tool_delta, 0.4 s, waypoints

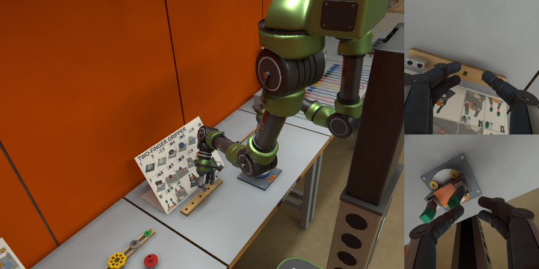R 223 867 1238, 8 100 0, 86 -7 50, 21, tips 0 -20 147, 12 18 146, -12 18 147. L -76 964 1028, 1 100 0, -44 0 -90, 31, tips 0 25 146, 12 -24 146, -12 -24 147. Base. Camera 1883, -6 56 83, 99 10 0

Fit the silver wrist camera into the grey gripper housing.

R504581556508504500499t500500499i500500500m500500500 L490437511500499600501t500500500i500500500m500499500 B500500500
